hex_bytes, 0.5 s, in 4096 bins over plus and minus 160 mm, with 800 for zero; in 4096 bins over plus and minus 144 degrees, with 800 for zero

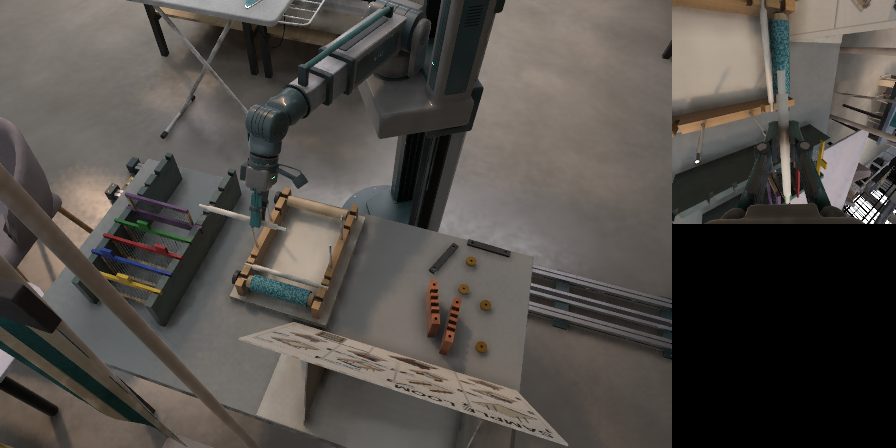R -189 895 671, -17 87 -47, -27 -50 -83, 11. Base. Camera 1109, -1 81 59, 100 1 0

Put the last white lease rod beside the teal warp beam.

C566B9B54761801802FFF800800800
